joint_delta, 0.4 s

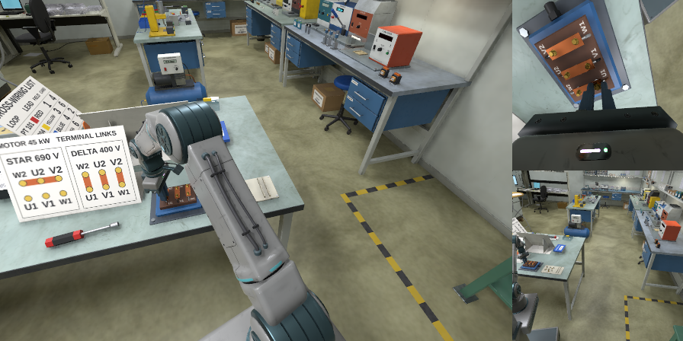R joints -4 47 9 82 -9 51 -40, 654 107 73, 1 1 -100, -83 56 -1, 12. Torso joints 555. Base. Camera -4 108 722, 63 -38 -68, -51 -86 0

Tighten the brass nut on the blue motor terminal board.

R405497350504637501965495 B500500500
